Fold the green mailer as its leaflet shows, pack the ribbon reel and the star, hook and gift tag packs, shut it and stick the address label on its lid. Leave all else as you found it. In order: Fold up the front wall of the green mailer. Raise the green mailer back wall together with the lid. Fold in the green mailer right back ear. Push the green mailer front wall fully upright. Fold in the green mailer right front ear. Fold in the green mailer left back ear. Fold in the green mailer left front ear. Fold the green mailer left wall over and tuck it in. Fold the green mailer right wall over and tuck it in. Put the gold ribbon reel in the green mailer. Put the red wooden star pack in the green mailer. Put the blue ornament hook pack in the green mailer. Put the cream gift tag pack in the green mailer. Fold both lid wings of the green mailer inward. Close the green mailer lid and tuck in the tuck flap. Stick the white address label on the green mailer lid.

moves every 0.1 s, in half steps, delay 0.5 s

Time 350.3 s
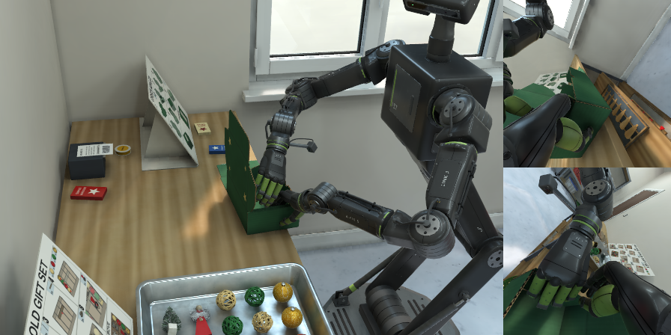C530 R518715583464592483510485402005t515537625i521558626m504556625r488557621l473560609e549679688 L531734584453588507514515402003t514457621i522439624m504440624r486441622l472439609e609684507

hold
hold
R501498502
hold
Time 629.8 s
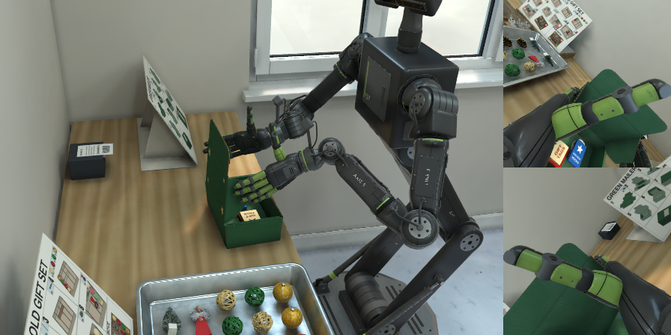C530 R493690601450520416417517553096t622502532i526641599m507644610r482645598l460622586e548703698 L509691586428532561556475579096t622499532i526358599m507353609r482355597l462377585e612701534

R515506504497500508500l500498502 L512504510
R513506503496500506500r499499500l500499501e521514503 L509504509
R510504502r499500500l500499501 L506504508
Rl499500500
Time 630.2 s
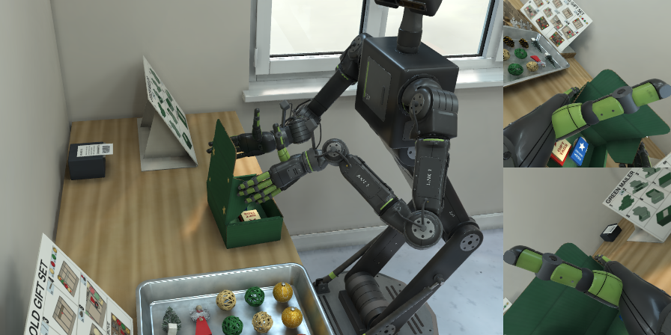C530 R496691602449515415416512553096t622502532i526641599m507644610r483646596l460624584e555708699 L512692587428532561556475579096t622499532i526358599m507353609r482355597l462377585e614702534

Rl498500500
hold
Rl498500500
R504502500 L503500505
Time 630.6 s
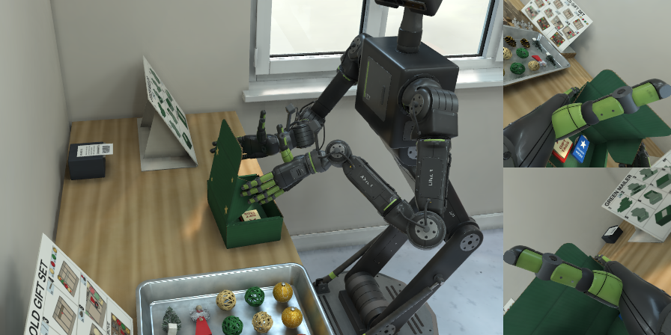C530 R498692603448511415416509553096t622502532i526641599m508644610r482644597l461623585e559710700 L514693587427532561556476579096t622499532i526358599m507354609r482355597l462377585e617702534

R507504501498498501500l500500501 L504502504e504494494
R510504502499498503500l502499501e516508501 L507504505
R515506504499500503500l503500500 L510506506
R518508504497500504500l502504494e529516499 L513506507503500501500
R517508503l501505494e531516500 L514506506
R515508504498500501500l499504494 L513508507
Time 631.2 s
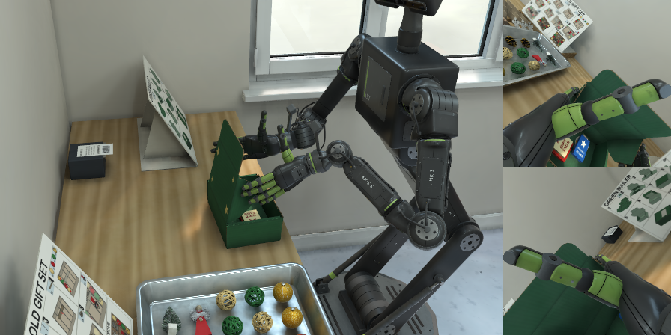C530 R499692603448510415416509553096t622502532i526641599m508644610r482644598l459623585e560711700 L514693587427532561556476579096t622499532i526358599m507354609r482355597l462377585e617703534

R515508504498500501500l496503494 L513508507
R515510504496498502500l494503495 L513508509
R515510504496498502500l494502495 L513508509
R515508504498500501500l495503495 L511506508
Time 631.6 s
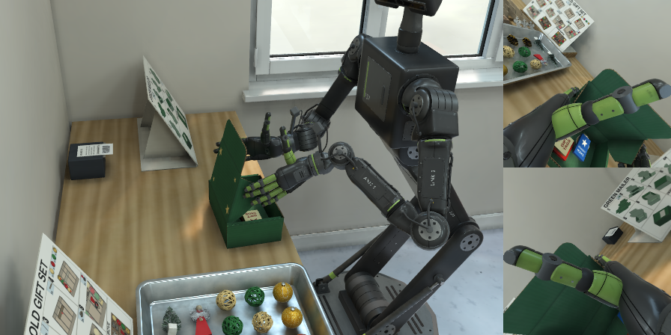C530 R501694604447509415416506553096t622502532i526641599m508644611r482644598l462623585e564713700 L516694588427531561556476580096t622499532i526358599m507354610r482355597l462377585e619702534

R513506503l501501499 L510506506
R509504500l505499503 L507504505
Rl506496507
hold
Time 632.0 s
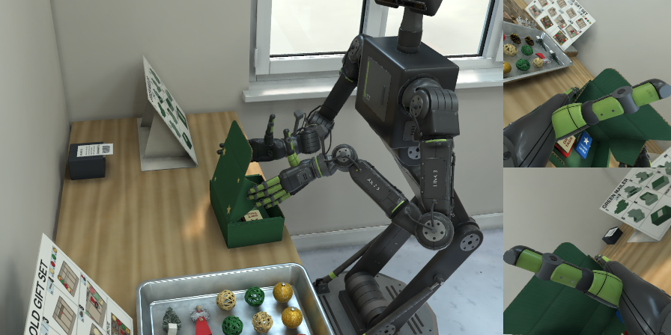C530 R503695605447507415415505553096t622502532i526641599m508644611r482644598l459626581e567714701 L518696588427531561556476580096t622499532i526358599m507355610r482355597l462377585e622703535

hold
Rl500499500
Rr501496504l505491510
hold
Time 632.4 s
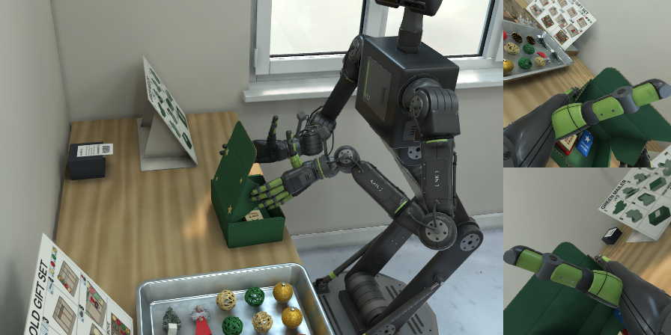C530 R505696605447506415415504553096t622502532i526641599m508644611r482644598l459627580e569715702 L520697589427531561556476579096t622499532i526358599m507355610r482355597l462377585e624703535

hold
R504500500m498495504l501497503
R504500500498498501500m499495504l499499501
hold
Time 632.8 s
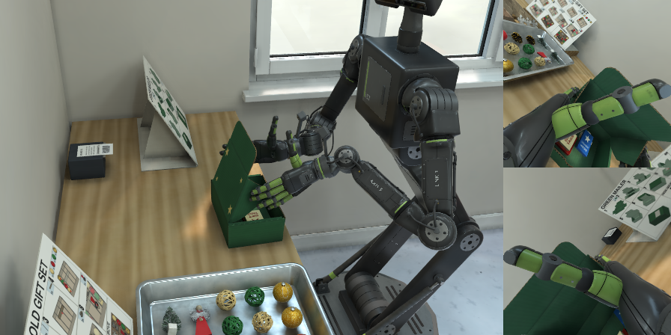C530 R505696605447506415415504553096t622502532i526641599m508644611r482644598l461623584e569715702 L520697589427531561556476579096t622499532i526358599m507355610r482355597l462377585e624703535

Rm500496504
Rm501496503
Rm501496503l499498501
hold
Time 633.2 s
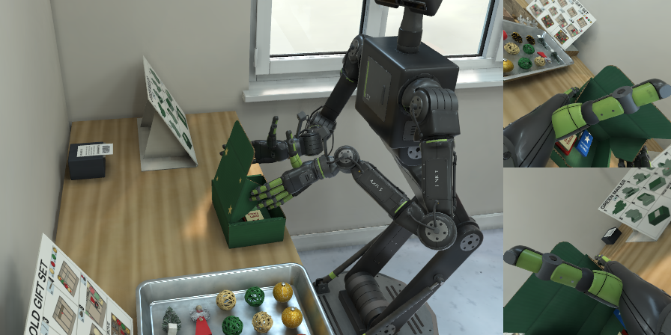C530 R505696606447506415415505553096t622502532i526641599m508643611r483641601l465617592e569715702 L520697589427531561556476579096t622499532i526358599m507355610r482355597l462377585e624703535

hold
Rm500496503
Rm501496503l499499501
L502500504
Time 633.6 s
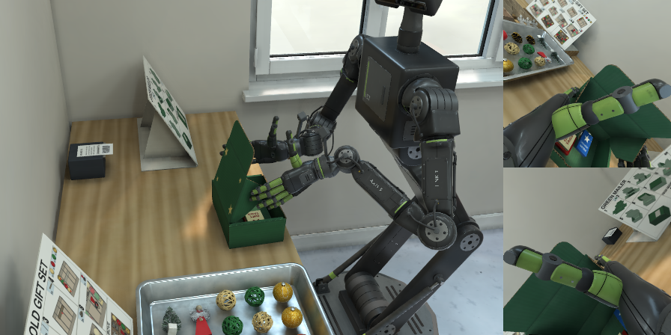C530 R505696606447506415415504553096t622502532i526641599m508643612r483641601l465618591e570715702 L520697589427531561556476579096t622499532i526358599m507355610r482355597l462377585e624703535

R504502500 L504502503
R507504501498500501500l499499502 L504506504
R510506502499500503500 L506506504
R512508501499498503500 L506506504
R513508503499498503500e521508501 L506506504
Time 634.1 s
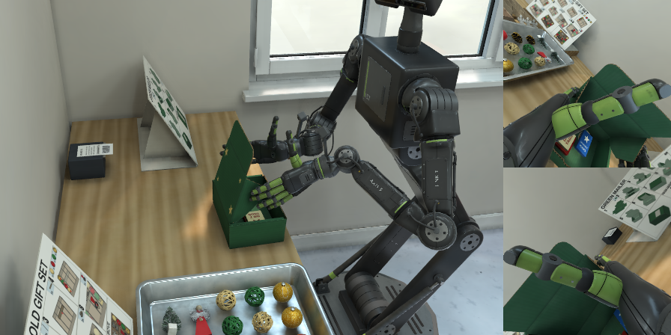C530 R505696606447506415415504553096t622502532i526641599m509642612r483641601l464617591e570715702 L520697589427531561556476579096t622499532i526358599m507355610r482355597l462377585e624703535

R510510502 L504506504
R510510502496500502500m498497503e528510497 L504508504
R510510502497500504500 L504508504
R512510501m498496503 L506506504
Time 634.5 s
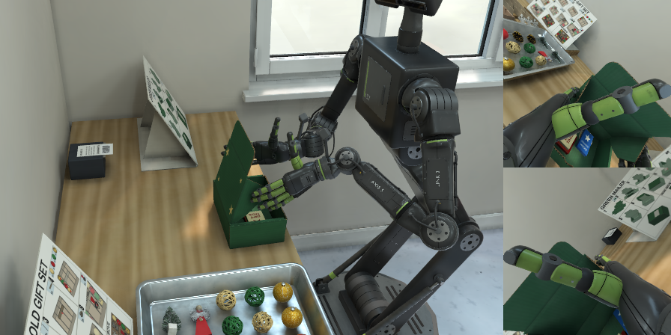C530 R507697606447505415415503553096t622502532i526641599m510642612r483641601l464618592e571715703 L521699589427531561556476579096t622499532i526358599m507356611r482355597l462377585e625704535

R510508502498500501500 L506506504
R510508502496500502500m499497502l500499501 L504506504
R508508503499498503500m496500500l504496504 L504506504
R507504501m496499501 L504504503
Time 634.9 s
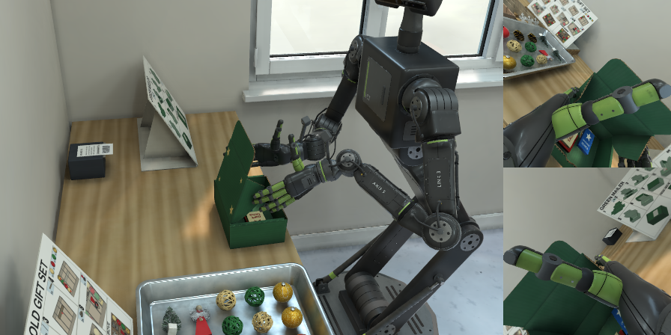C530 R508699606447503415415502553096t622502532i526641599m510642613r483641601l464617592e575717703 L522701590427531561556476579096t622499532i526358599m506357611r482355597l462377585e627704536

R504502500l503496503 L501502502e499496494
R503500501
R501500502m499497502
Rm499498502
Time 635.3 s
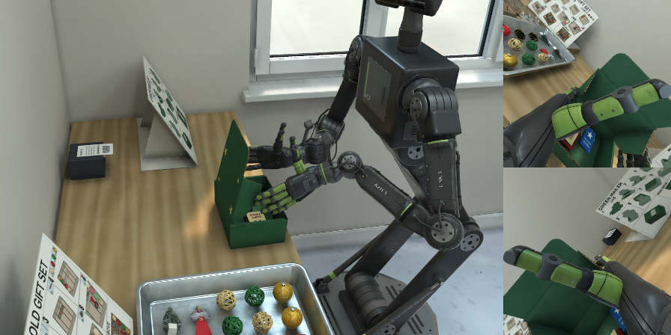C530 R510701607447501415415500553096t622502532i526641599m510642613r483641601l463617593e578718703 L523702590427531561556476579096t622499532i526358599m506357612r482355597l462377585e629704536

hold
hold
hold
R498498505 L501498497
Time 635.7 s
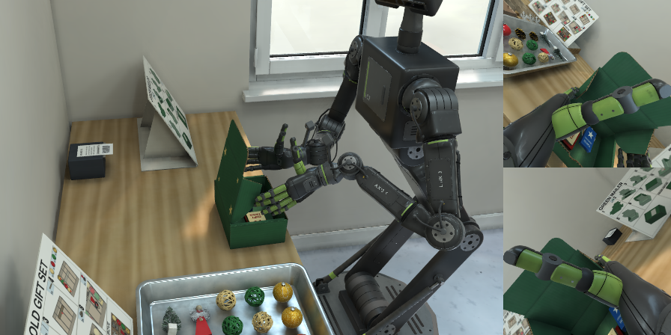C530 R511702607447501415415500553096t622502532i526641599m507643612r483641601l467612596e578718704 L523703590427531561556476579096t622499532i526358599m506357612r482355597l462377585e629704536

R497498508 L501496493
R496496513 L501494484
R493494517 L499494476
R492494520e506498513 L501494475500502500500
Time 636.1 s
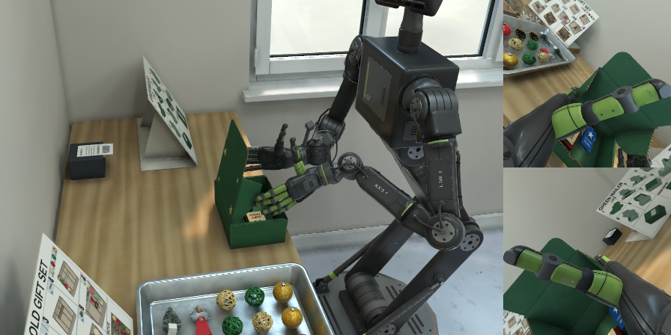C530 R511702607447501415415500553096t622502532i526641599m507644611r483641601l467612596e578718704 L523703590427531561556476579096t622499532i526358599m506358612r482355597l462377585e629704536

R489492519 L501492475
R488488521501498493500e505498511 L499490476500502500500
R488484521503496487500 L498490474500504500500
R488482520504494487500 L499492471
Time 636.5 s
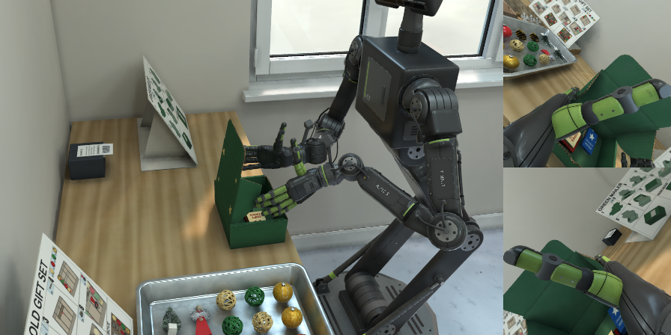C530 R510701609448501415415500552096t622502532i526641599m506642613r483641601l467612596e578718705 L523702587427531561556476579096t622499532i526358599m506358613r482355597l462377585e630702534

R487480518504494487500 L499492471500502500500
R488480517504494487500 L497490477502504499500
R489480514506494486500 L495486480
R490482512506494486500 L491482487499502498500
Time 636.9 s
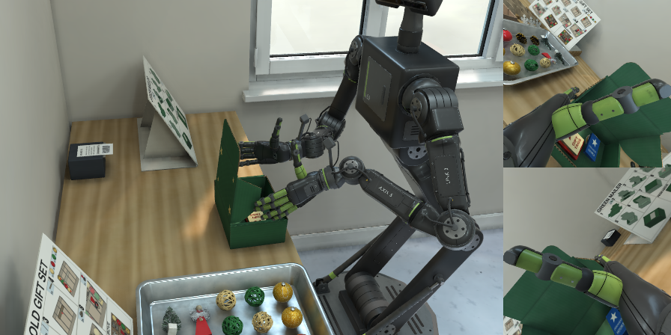C530 R508700612448503415415502552096t622502532i526641599m506641614r483641601l467612596e579717708 L523701582428531562557475579096t622499532i526358599m506359613r482355597l462377585e632697529

R489482510507492487500 L487478491499504498500e481476480
R490482507507492487500 L484476495
R490480507504492487500 L482478496500502500500
R490482507504492487500 L482482496
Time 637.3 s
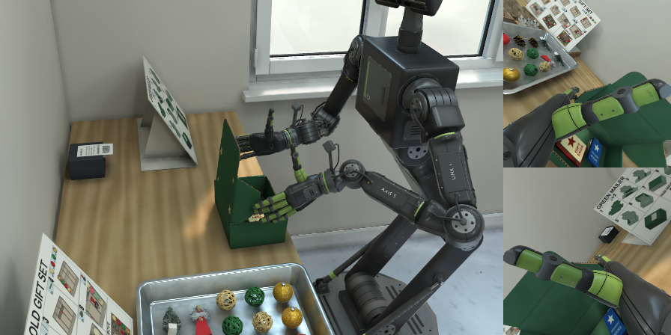C530 R505696616453512412413510548096t622502532i526641599m506641614r483641601l467612596e574714712 L522699575430531564559474577096t622499532i526358599m506359614r482355597l462377585e633690523

R492482506507492487500 L484482495500502500500
R490482507507492487500 L482480496
R489482505505492488500 L482480496500502500500
R489486501504494491500 L480482496
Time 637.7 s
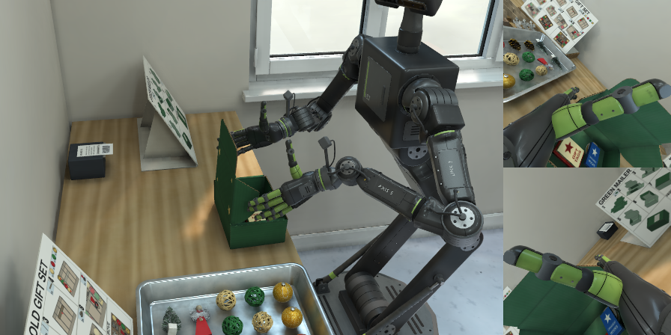C530 R503693617460521411412517543096t622502532i526641599m506641614r483641601l467612596e566711715 L519695573431531566560474575096t622499532i526358599m506359614r482355597l462377585e630686519

R487488497 L479484495500502500500
R488490490 L479486499
R491492487 L479488504e473498500
R490494485 L478490509
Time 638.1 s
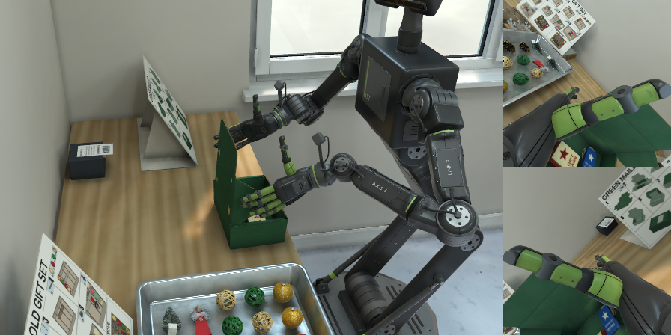C530 R501690618468528410411524539096t622502532i526641599m506641614r483641601l467612596e559706716 L515692572432531567561474575096t622499532i526358599m506359614r482355597l462377585e626684518

R491494487 L479492511
R494496487 L484494513
R496498491 L489496510
hold
